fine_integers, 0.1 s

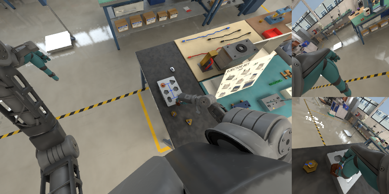R 209 -366 87, 0 0 -100, 93 36 0, 5, tips 16 34 124, 16 62 125, 7 45 63, -10 43 55. L 642 154 478, 0 0 -100, -100 0 0, 96, tips 15 12 123, 21 -106 124, 4 -106 125, -13 -107 122. Base. Camera 202 -30 834, 25 -18 -95, -59 -81 0
20857,-36599,8688,17753,25889,-25,455,1599,3373,12409,1620,6189,12514,652,4467,6302,-999,4306,5535,64174,15389,47768,-22210,22206,8,9600,1505,1198,12309,2111,-10565,12424,398,-10619,12530,-1255,-10691,12154,0,0,0

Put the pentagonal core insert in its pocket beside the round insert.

22747,-36164,8912,16055,26963,-6,0,1722,4458,12095,1753,5157,12179,651,4473,6300,-995,4225,5591,64174,15359,47790,-22215,22215,-1,9600,1502,1197,12309,2112,-10565,12424,397,-10619,12530,-1257,-10691,12154,-2,-4,0
